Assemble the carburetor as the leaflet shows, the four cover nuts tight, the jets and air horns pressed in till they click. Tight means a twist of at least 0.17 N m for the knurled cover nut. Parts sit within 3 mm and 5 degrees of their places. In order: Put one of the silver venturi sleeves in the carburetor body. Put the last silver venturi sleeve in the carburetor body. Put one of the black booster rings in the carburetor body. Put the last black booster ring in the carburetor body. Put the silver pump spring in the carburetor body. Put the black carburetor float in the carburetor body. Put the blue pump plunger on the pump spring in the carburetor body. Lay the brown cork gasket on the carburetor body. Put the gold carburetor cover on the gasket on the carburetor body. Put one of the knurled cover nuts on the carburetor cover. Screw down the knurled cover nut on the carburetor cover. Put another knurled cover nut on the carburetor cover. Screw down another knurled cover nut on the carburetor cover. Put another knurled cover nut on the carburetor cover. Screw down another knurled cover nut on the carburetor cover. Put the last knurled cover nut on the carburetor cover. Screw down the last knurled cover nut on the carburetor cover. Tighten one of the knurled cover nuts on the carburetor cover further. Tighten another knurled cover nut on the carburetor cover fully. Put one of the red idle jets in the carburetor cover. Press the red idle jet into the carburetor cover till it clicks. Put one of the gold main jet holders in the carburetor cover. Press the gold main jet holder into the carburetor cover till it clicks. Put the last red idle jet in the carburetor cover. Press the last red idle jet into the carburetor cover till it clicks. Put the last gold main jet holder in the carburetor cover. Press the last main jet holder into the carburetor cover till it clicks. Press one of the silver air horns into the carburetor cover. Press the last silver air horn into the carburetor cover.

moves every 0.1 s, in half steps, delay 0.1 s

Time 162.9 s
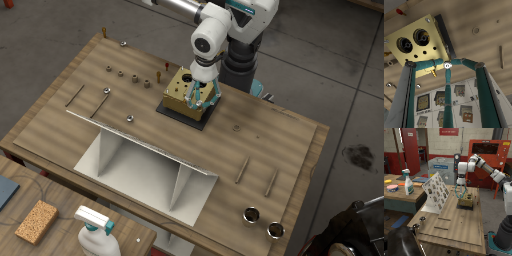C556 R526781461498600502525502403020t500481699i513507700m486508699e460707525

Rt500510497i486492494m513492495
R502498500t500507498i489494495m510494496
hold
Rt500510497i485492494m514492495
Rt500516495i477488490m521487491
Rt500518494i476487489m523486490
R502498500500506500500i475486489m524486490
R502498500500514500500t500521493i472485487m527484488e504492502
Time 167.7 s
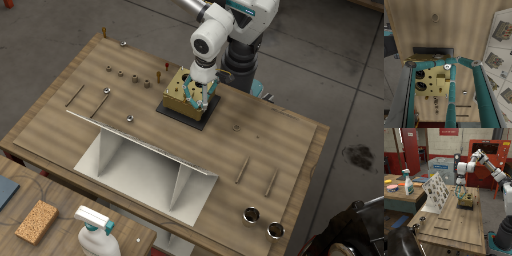C556 R525782460501600502420502440016t500484697i510493696m505514694e466695530

hold
R496494504500500500500t500524492i471496488m513476491
R496494504500494500500t500521494i474498490m509478493e498500500
R496494504500464500500t500517495i479501493m504481495e492510497
R498494506500428502500t500515496i482500495m501483497
R499494508500392502500t500511497i488504497m496486499
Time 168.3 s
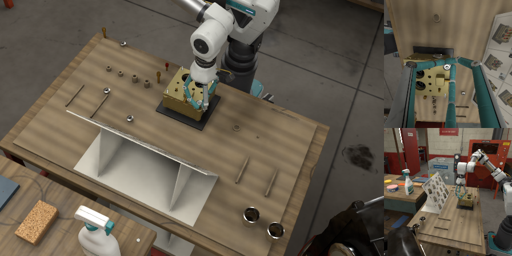C556 R526781460501600502429502430015t500484698i509493696m504514695e465696530

R497494510500368502500t500504500i499510501m488491502e469552482
R497494510500354502500t500495501i509516503m480496504e469554482
R495496510500356502500i512513503m481497504e473552482
R493498509502392502500i510509502m486500503
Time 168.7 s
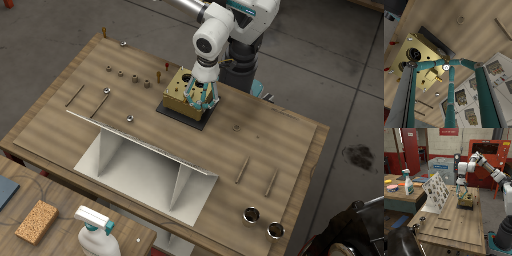C556 R526781461499600502494502400025t500480699i516508699m486512699e461703527

R498500504502436500500i503503500m494498500
R502498500t500499500m498499500
R504498500
hold
